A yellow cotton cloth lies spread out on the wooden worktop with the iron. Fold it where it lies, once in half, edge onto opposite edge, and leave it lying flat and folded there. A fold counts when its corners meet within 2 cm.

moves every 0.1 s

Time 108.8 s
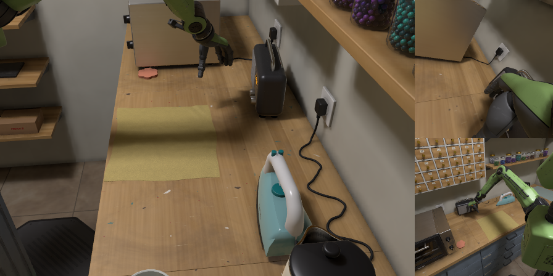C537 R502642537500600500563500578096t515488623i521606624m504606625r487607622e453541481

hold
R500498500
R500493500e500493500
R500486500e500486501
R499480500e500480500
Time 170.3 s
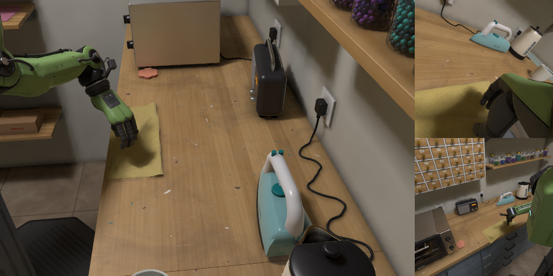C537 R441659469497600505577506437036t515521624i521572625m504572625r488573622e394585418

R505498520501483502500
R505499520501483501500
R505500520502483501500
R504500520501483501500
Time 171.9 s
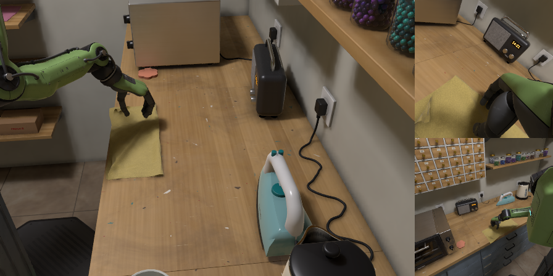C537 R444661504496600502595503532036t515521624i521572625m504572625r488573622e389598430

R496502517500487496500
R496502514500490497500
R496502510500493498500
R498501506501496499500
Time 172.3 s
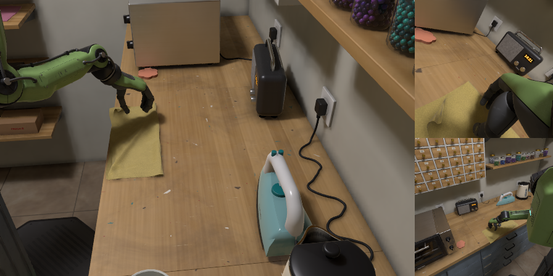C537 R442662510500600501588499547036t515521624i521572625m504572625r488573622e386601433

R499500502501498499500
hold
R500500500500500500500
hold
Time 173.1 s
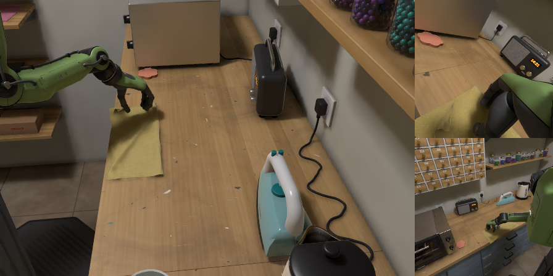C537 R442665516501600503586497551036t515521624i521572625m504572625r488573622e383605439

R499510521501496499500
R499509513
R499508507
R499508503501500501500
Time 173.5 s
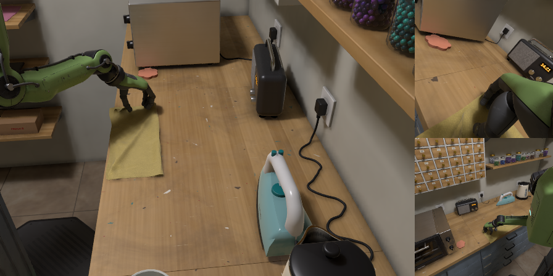C537 R441669523501600504584497554036t515521624i521572625m504572625r488573622e380609446

R500507501
R500506500500501501500
R502504500
R505504500t500501500
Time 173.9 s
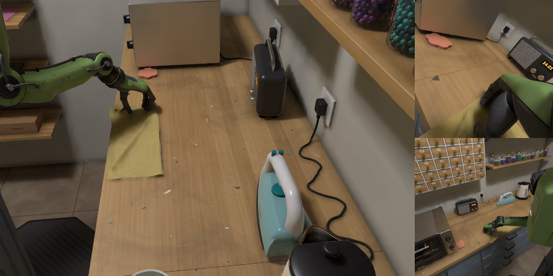C537 R441670523500600505584497553036t514521624i521572625m504572625r488573622e380609448

R508504499499501500500t501501500
R510504499
R510504499t501503500
R510504498500501499500
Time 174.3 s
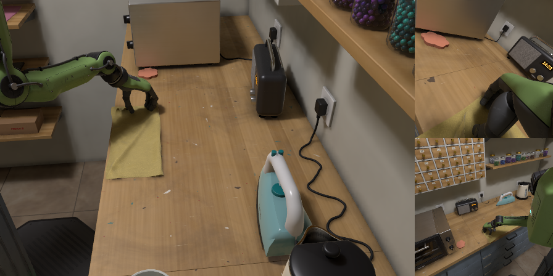C537 R444670524501600504585498553038t515519624i521572625m504572625r488573622e382610449

R511504498t500504500
R511504498499501499500t499505500
R509503498
R507502498500500499500t498505500
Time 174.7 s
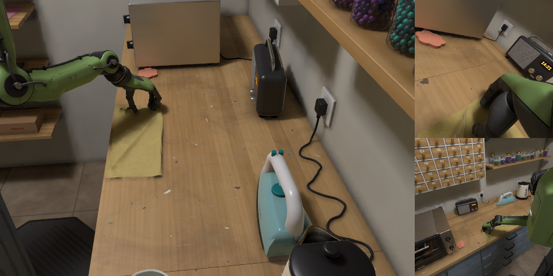C537 R446670524501600503586498552036t516520624i521572625m504572625r488573622e384610450

R505497497
R503491497501499498500
R499486498501498498500t499500500
R492484497500498499500t500498500
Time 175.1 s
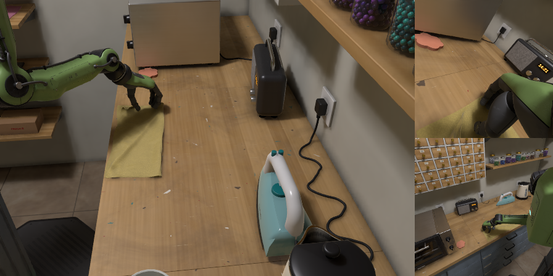C537 R447667524503600504585495553033t514524624i521572625m504572625r488573622e384609447

R484486496500498500500t501497500
R478489495500499502500
R477493494500500503500
R481495495500500503500
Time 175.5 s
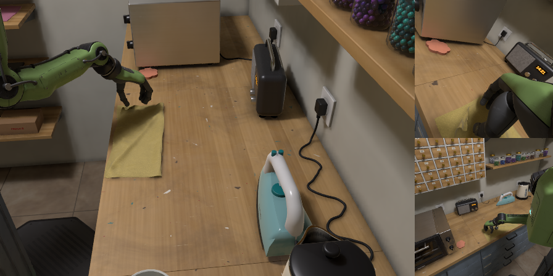C537 R439662521501600504584497554035t515521624i521572625m504572625r488573622e380607443

R488497498
R495499500
hold
hold
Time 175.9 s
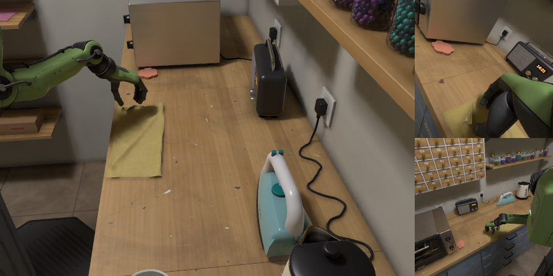C537 R436661521500600504584498554036t515521624i521572625m504572625r488573622e378607442

R499501502i500501500m500501500r500501500
R497503508503499500500t500498500i500502500m500503500r500502500
R495506515505499500500t500496500i500504500m500504500r500504500
R494509517506499500500
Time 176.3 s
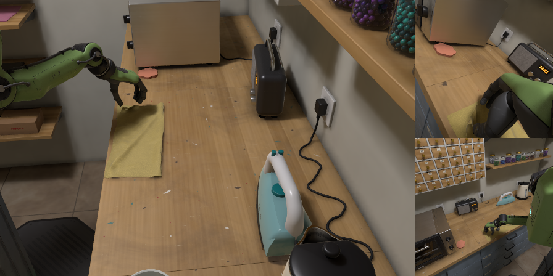C537 R435663524499600507584496555040t515520624i521574625m504575625r488575622e376608444

R495510516505499500500
R497511510
R498511505501500501500
R499511502500501501500
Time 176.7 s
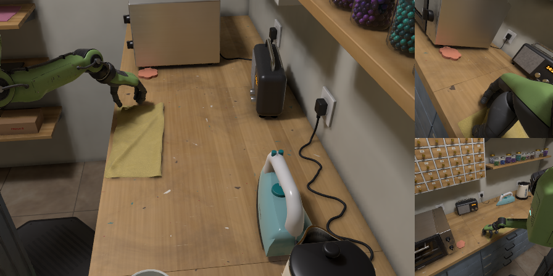C537 R433667529499599512583494555043t515517624i521576625m504576625r488577622e373610448

R500510500500501501500t500502500r500497500
R502506499t500506500i500497500m500498500
R504501499499500500500t500504500m500496500r500497500
R505500498t500504500m500498500r500495500
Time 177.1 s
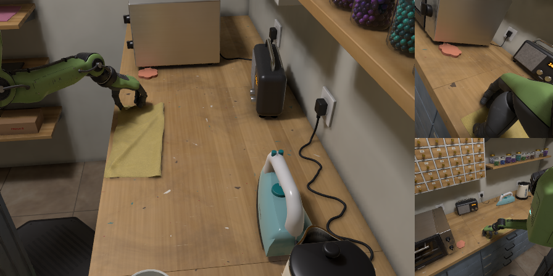C537 R434670529498599511584495555037t515521624i521574625m504574625r488574622e374610449

R505500498499500499500t500510498i500494499m500497499r500494500
R505500498t501516496i500491498m500495498
R504500498t501516496i500491498m500494499r500497500
R503500498499500500500i500494499r500497500
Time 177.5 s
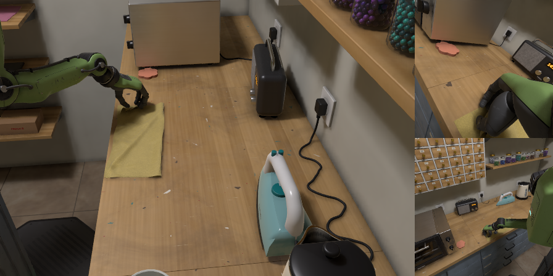C537 R436670528499599510584495555016t516536621i521565624m504569624r488568622e375610449

R502500498t499492503i500502501m500500501r500496500
R502499498t499492504i500501502m500497501r500496500
R502500498500500500500t499495503i500500502r500495500
R501500498t500501501i500497501m500496501
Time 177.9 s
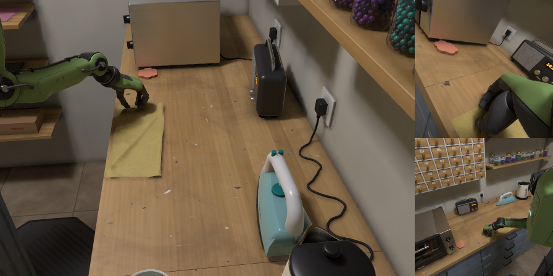C537 R437670527499600509584495554019t515531624i521565625m504566625r488563622e376610448

R501500497500500500500t500504500i500495500m500495500r500495500
R500499497t500504500i500494500m500495500
Rt500504500i500494500m500495500r500494500
R499500498t500504500i500494500m500495500r500494500
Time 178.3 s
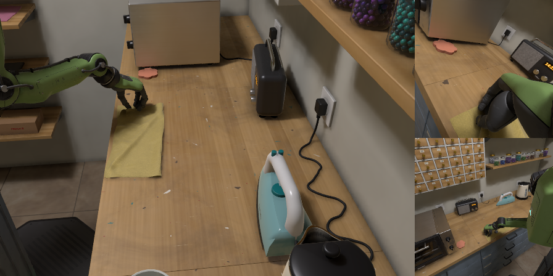C537 R437670526500600509584495554008t515536624i521559626m504560625r488557622e376610447

R499500498t500504500i500494500m500495500r500494500
Rt500504500i500493500m500495500r500494500
Rt500504500i500493499m500495500r500494500
Rt500504500i500494498m500494500
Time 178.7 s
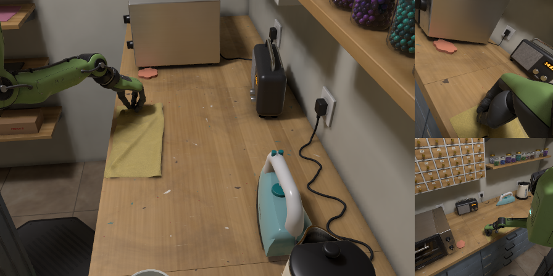C537 R437670525500600509584495554000t515540625i521552626m504554626r488549622e376609447

Rt500506500m500494500
Ri500496499m500495500
Rt500507499i500497499m500499499
Rt501509496i499494498m500497498
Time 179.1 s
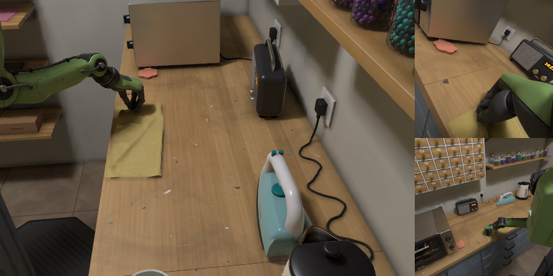C537 R437670525500600509584495554000t515541626i522551626m504549626r488547622e376609447

R499499500t501517494i498489496m500494497
R499495501t502519493i498488495m501493497
R498491501t502517495m501494498
R497487502t502516495i499489496
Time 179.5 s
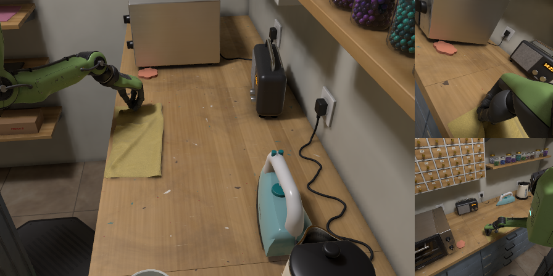C537 R436668526500600510584495554000t514543625i521551626m504548626r488547622e376609446

R497487502
R498492501m500495497
hold
hold
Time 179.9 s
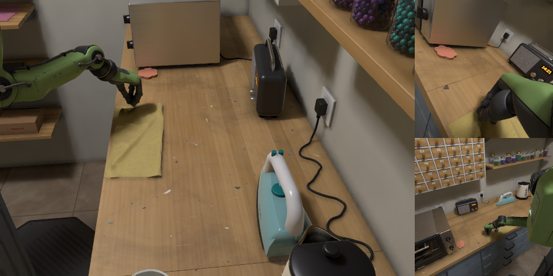C537 R435664526499600509584495554000t514543625i521551626m503547626r488547622e376609446

Rt502515495
Rt501500499i500499500m501503500r500504500
R500500500t501499499i501500500m500503500
hold
R500502504t500502499m500501500
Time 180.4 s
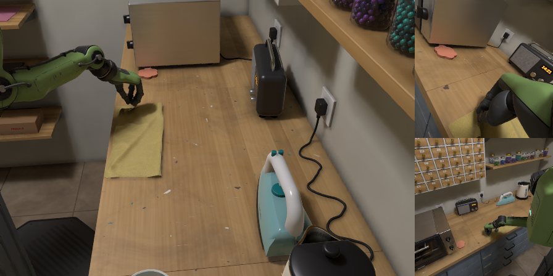C537 R435665526499600509584495554000t514541625i521551626m504550626r488551622e376609446

R500505510t500503499i500499500
R500508511500499500500t501504499
R500510508500499500500m500499499
R499508504500499500500t501502499i500501500m500501500r500501500
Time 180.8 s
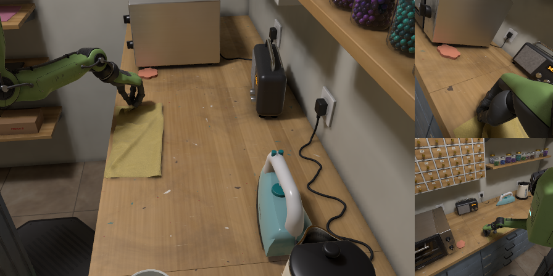C537 R435668530499600509583496555000t514542625i522552626m504550625r488551622e375611450

R500503501t500496500i500505500m500506500r500506500
R501499500t500491500i500507500m500508501r500510500
R502498501t501495500i500502499m500504500r500504500
R502497502501500499500t501494500i499506500m500506500r500506500
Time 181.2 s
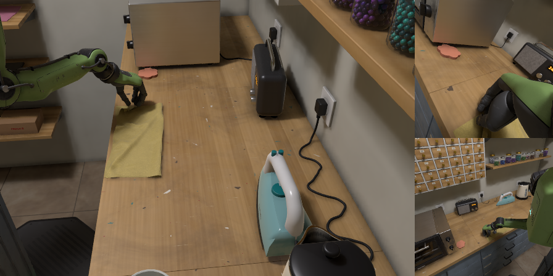C537 R436668530499600510583495556006t515535624i522556625m504557626r488559622e375611451

R501496501501499499500t500499500i499502500m500501500r500500499
R501493500501499498500t500492500i500509500m500509500r500508500
R501490501501499498500t500499500i500502500m500501500r500501500
R505489501500501500500t500492500i500508500m500508500r500508500
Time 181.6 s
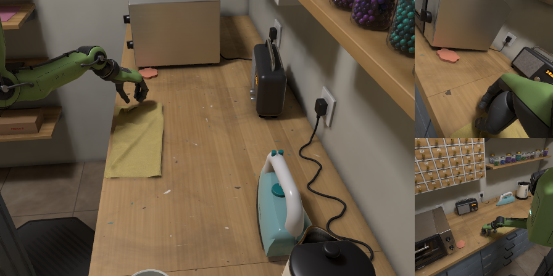C537 R437665531501599511582493557017t515531625i521563626m504563626r488563622e375611450

R511488500497505502500t500499500i500502500m500501500r500501500
R516490500495508504500t500491500i500508500m500509500r500508500
R518494500494509505500t500498500i500502500m500503500r500502500
R520497500493510506500t500492500i500507500m500508500r500508500
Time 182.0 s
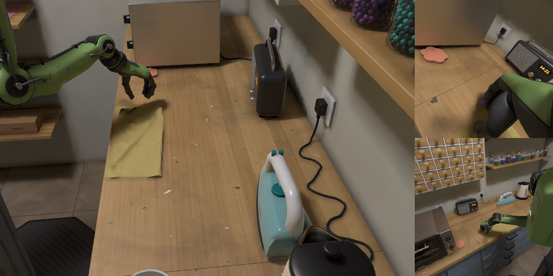C537 R443661530496600504588502547030t515524625i521569626m504570626r488570622e382611453

R521499499493512506500t500499500i500503500m500502500r500503500
R520500499493512506500t500492500i500508500m500507500r500508500
R520500498493512506500t500491500i500508500m500508500r500508500
R519500499494512506500
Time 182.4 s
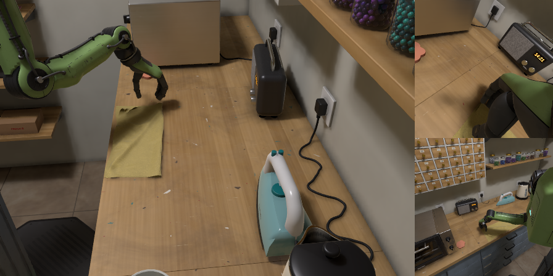C537 R451661530486599496594514529048t515516625i521579626m504579626r488579622e391612462

R517500499495511505500
R513500499496508504500
R510499499497506502500
R506499499498503501500
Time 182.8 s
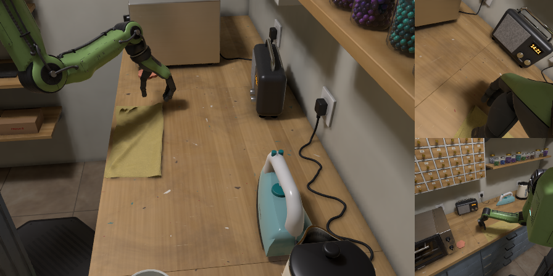C537 R456661529480598493596521517052t515513625i521580626m504581626r488581622e397612468

hold
hold
R497507499501501500500
R495514498503502500500
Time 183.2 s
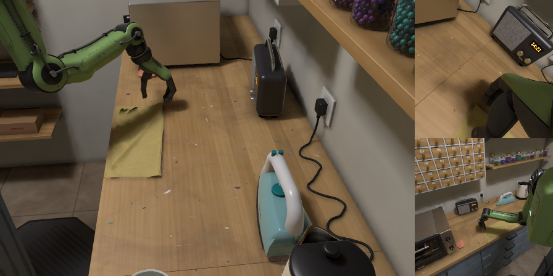C537 R456663529480598493596521516052t515513625i521580626m504581626r488581622e398612468

R494513498
R494509498502501500500
R494506499
R494504500501500500500
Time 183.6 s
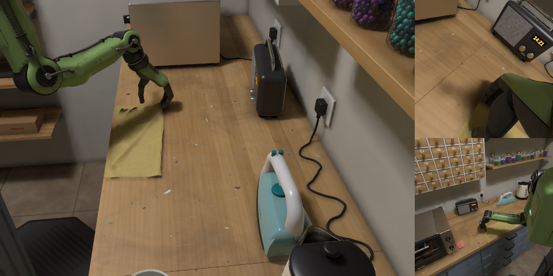C537 R453667528479598497596521516052t515513625i521580626m504581626r488581622e395612466

R494503500501500500500
R494503499501500500500
R494503499502501500500
R495503500
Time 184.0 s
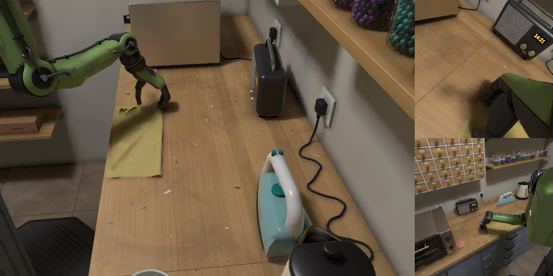C537 R451668528479598499597521516052t515513625i521580626m504581626r488581622e393612465

R497503500
R498503500
R499503500500500500500
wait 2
R501502500m501500500
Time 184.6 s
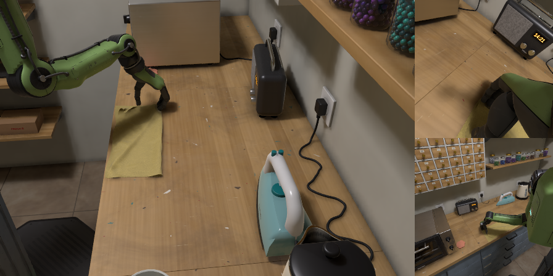C537 R451669528480598500597520516052t515513625i521580626m504580625r488581622e392613464

R504502501498500501500
R505502501
R505502501499499500500i500502500
R504500500499499500500m500501500
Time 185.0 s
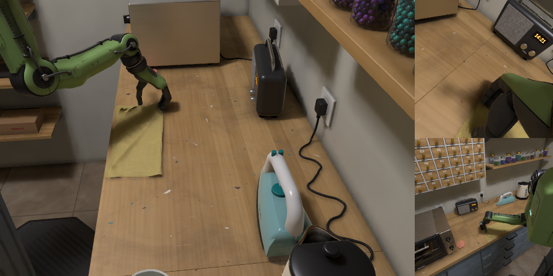C537 R452669528480598498597521516050t515513625i521578625m505579625r488581622e393612466

R501498500i500504500
R497497500499500501500
R492498500
R488499499500500501500i500499500
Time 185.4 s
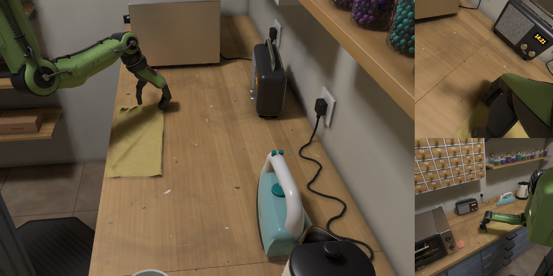C537 R451668528478598497596522516053t515513625i521581625m505580625r488581622e393613466

R486500498501500501500
R485500498501499502500
R485500498
R486499499
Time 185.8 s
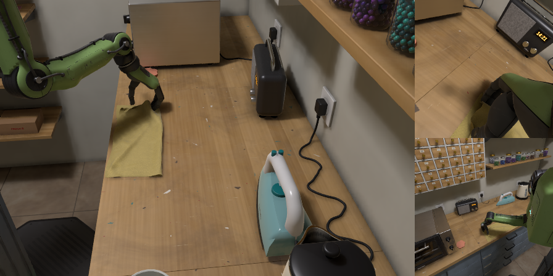C537 R445668527477597498596523517052t515513625i521580625m505580625r488581622e389613463

R486500498501500502500
R487500499
R488500498501499501500
hold
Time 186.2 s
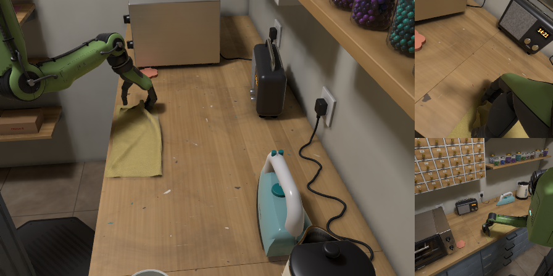C537 R440668526475597499595525518052t515513625i521580625m505580625r488581622e385613461

R498500500
hold
hold
R504500501
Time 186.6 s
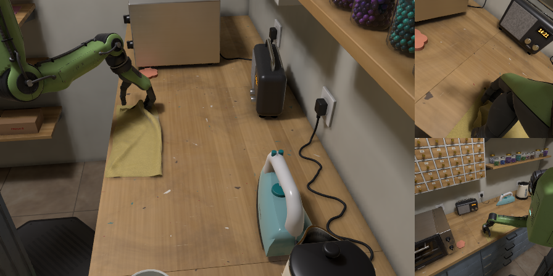C537 R439668526475597499595525519052t515513625i521580625m505580625r488581622e385613461

R509500502499501499500
R512500502
R513500503499500499500
R513500502499500499500
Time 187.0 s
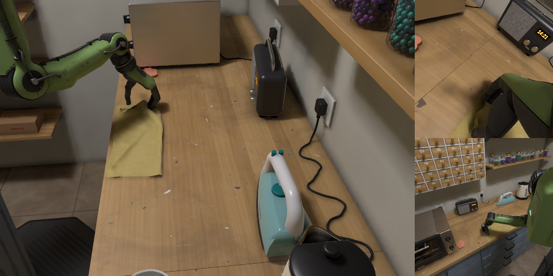C537 R444668527476597498595524518052t515513625i521580625m505580625r488581622e388613463

R512500502499501499500
R507500501
hold
hold
hold
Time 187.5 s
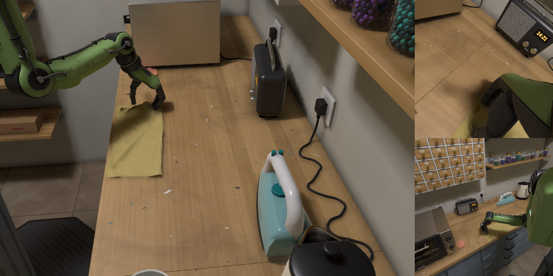C537 R447668528477597497596524516052t515513625i521580625m505580625r488581622e390613465

R500501499505501497500t500503500i500499500m499499500r500494500
R501502499509503495500t501507500i500496500m499498500r500496500
R501502498511503494500t500501500i500499500m500499500r500496500
R501502497513501493500t500504500i500497500m500498500r500496500
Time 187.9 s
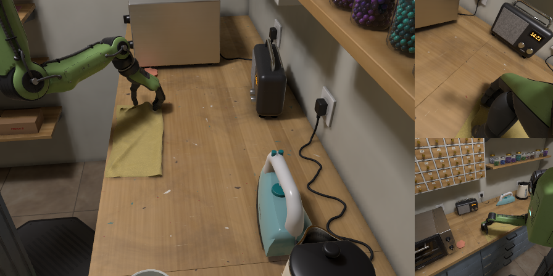C537 R448669528483598508597516516046t515517625i521578625m504579625r488577622e388612459

R500503496514498492500t500502500i500496500m500497500r500498500
R499503496514496491500i500498500m500499500r500497500
R499502496513494491500t500507499i500496500m500498500r500497500
R499502496511493491500t501512498i500494499m500496499r500497500
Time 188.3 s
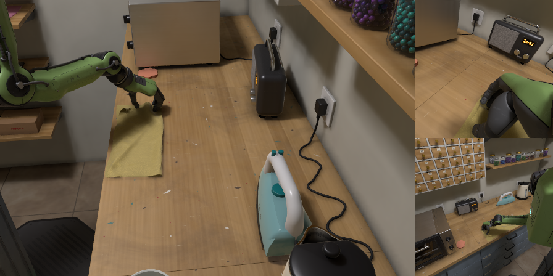C537 R448669527494596527597500523040t515520624i521575625m504577625r488572622e384609448

R498503496509492492500t501511498i500493499r500498500
R498503497506492493500t500508498i500494499m500496499r500497500
R498502498503495495500t499493502i500503501m500499501r500502500
R499502499t499491502i500504501r500504500
